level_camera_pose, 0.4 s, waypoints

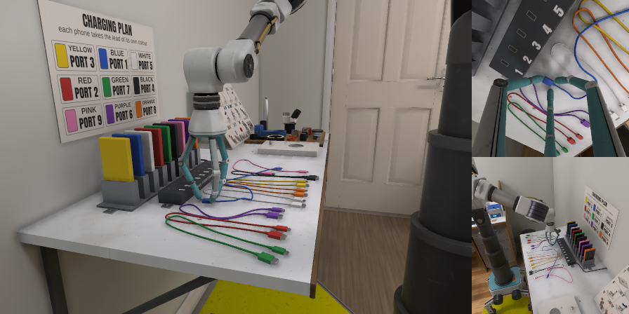R -66 267 680, 0 100 0, 98 1 -17, 28, tips 0 -26 199, 15 9 200, -15 9 199. Base. Camera 286, 0 25 97, 100 2 0
R484567420500600500598501483028t500500500i500500500m500500500 B500500500

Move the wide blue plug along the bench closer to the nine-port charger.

R483568420499600500599501483028i501500500m500501501
